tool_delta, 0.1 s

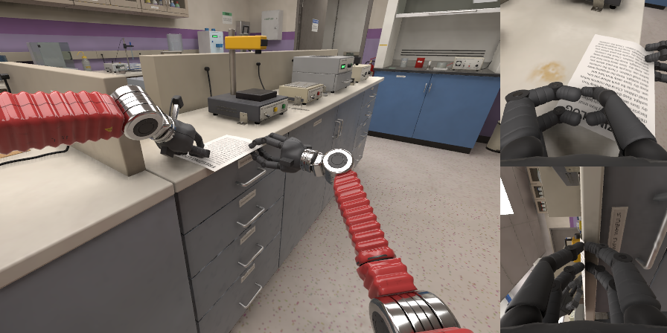R 21 264 655, -82 0 58, 0 100 0, 0, tips 19 -5 148, 18 9 148, -18 8 148, -18 -7 148. L -149 250 603, 22 61 76, 96 0 -27, 0, tips 0 3 145, 18 -11 108, -18 -11 108, -18 11 108. Camera 1202, 0 45 89, 100 0 0

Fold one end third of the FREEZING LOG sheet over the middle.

R500500500500499498500t500516492i500478489m500478489r500522488 L495501503500499500506t497509502i500500500m500500500r500501500
